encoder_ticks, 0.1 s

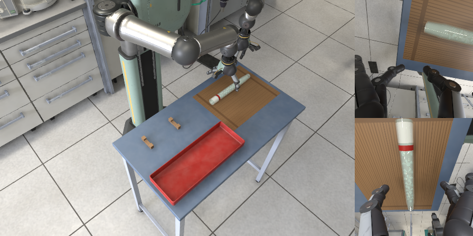R joints 93 -10 -106 93 -66 0 9, 380 172 69, -1 15 -99, -100 -7 0, 114, tips 0 -65 146, 23 102 129, 0 66 147, -23 100 132. L joints 110 79 -129 140 -74 -13 -114, 305 344 67, 0 0 -100, 15 -99 0, 39, tips 0 29 145, 23 -103 129, 0 -27 147, -23 -102 129. Torso joints 784. Base. Camera 987 -681 1112, -46 40 -80, 65 76 0
3101,1935,847,3109,1302,2047,2153,114,0,-65,146,23,102,129,0,66,147,-23,100,132,3297,2948,575,3641,1208,1900,755,39,0,29,145,23,-103,129,0,-27,147,-23,-102,129,784,0,0,2048

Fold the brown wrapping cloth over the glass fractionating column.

3122,1946,833,3139,1317,2064,2092,98,0,-57,146,23,102,129,0,56,147,-23,103,129,3302,2949,578,3644,1203,1905,757,39,0,30,145,23,-103,129,0,-28,147,-23,-102,129,781,0,0,2048
